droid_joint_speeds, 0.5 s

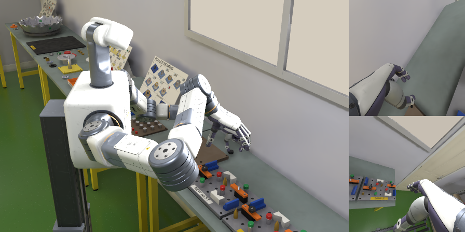R joints 108 50 -81 128 -103 93 -103, 460 -150 454, 0 0 -100, 100 0 0, 96, tips 15 -12 123, 21 106 124, 4 106 125, -13 107 122, -28 104 102. L joints 17 44 -12 76 47 -51 -1, 586 464 66, 2 -1 -100, -100 -1 -2, 44, tips 15 -17 124, 24 -76 125, 6 -76 126, -10 -40 66, -22 -39 60. Torso joints 888. Base. Camera 295 -1302 1126, 0 90 -44, 100 0 -1

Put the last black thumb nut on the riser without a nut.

[0.00, 0.00, 0.00, 0.00, 0.00, 0.00, 0.00, 0.00, 0.000, 0.000, 0.000, 0.000, 0.000, 0.000, 0.000, 0.000, 0.000, 0.000, 0.000, 0.000, 0.000, 0.000, 0.000, 0.17, 0.01, 0.03, -0.63, 0.44, 0.17, -0.69, 0.55, 0.000, 0.000, 0.000, 0.000, 0.000, 0.000, 0.000, 0.000, 0.000, 0.000, 0.000, 0.000, 0.000, 0.000, 0.000, 0.000, 0.000, 0.000, 0.000]
